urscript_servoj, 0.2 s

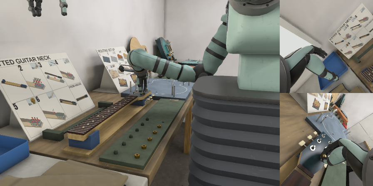R joints 22 5 -7 90 32 -150 153, 442 -285 58, 1 2 -100, -2 -100 -2, 5, tips 12 31 104, 19 46 105, 5 50 105. L joints 77 75 -53 110 101 -95 82, 502 256 388, 0 0 -100, -100 0 0, 70, tips 12 2 105, 18 -80 105, 3 -81 105. Torso joints 385. Base. Camera 77 774 329, 32 -92 -24, -94 -33 0
servoj([0.3821, 0.0908, -0.1173, 1.5744, 0.5621, -2.6224, 2.6622]) # right
rq_move(240) # right
set_thumb([0.012, 0.031, 0.104]) # right
set_index([0.019, 0.046, 0.105]) # right
set_middle([0.005, 0.050, 0.105]) # right
servoj([1.3422, 1.3131, -0.9324, 1.9206, 1.7675, -1.6562, 1.4302]) # left
rq_move(34) # left
set_thumb([0.012, 0.002, 0.105]) # left
set_index([0.018, -0.080, 0.105]) # left
set_middle([0.003, -0.081, 0.105]) # left
set_torso([0.385])
set_base([0.000, 0.000, 0.0000])

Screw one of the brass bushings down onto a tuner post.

servoj([0.3872, 0.0758, -0.1097, 1.5615, 0.5465, -2.6386, 2.6781]) # right
set_thumb([0.012, 0.030, 0.104]) # right
set_index([0.019, 0.047, 0.105]) # right
set_middle([0.005, 0.051, 0.105]) # right
servoj([1.3422, 1.3146, -0.9319, 1.9234, 1.7681, -1.6559, 1.4317]) # left
set_index([0.017, -0.080, 0.105]) # left
set_base([0.000, 0.000, 0.0001])
